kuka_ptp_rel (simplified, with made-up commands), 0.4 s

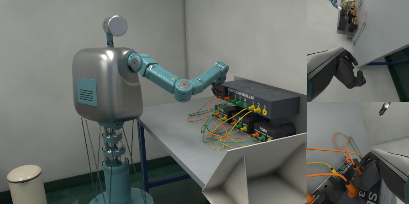R joints -1 62 27 94 86 -80 -81, 421 -531 162, 30 -26 -92, 42 90 -12, 3, tips 19 33 107, 19 58 108, 7 45 63. L joints 59 36 -43 91 74 -66 -64, 592 158 186, 50 0 -86, -1 100 0, 12, tips 18 -28 106, 17 -66 108, 7 -44 74. Torso joints 319. Base. Camera -1160 -1411 653, 72 65 -26, 65 -75 -7

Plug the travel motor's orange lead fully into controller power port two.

R: PTP_REL {A1 -1.34, A2 -0.59, A3 1.37, A4 1.74, A5 -0.41, A6 -0.24, A7 0.88}
R: GRIP(3.8)
R: SET_thumb({thumb_x 0.2, thumb_y -17.2, thumb_z 8.2})
R: SET_index({index_x -3.3, index_y 17.8, index_z 11.8})
L: PTP_REL {A1 -0.10, A2 0.16, A3 0.08, A4 0.19, A5 0.07, A6 0.02, A7 0.01}
L: GRIP(12.5)
